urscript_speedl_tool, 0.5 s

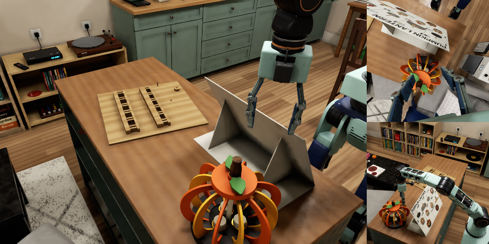R 208 389 547, 1 100 -1, 95 -1 -31, 80. Base. Camera 716, 0 58 82, 100 0 0

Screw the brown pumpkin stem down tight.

speedl(in_tool([0.046, 0.036, -0.012, 0.00, 0.00, 0.00]), a=5)
rq_move(107)
set_base([0.000, 0.000, 0.000])
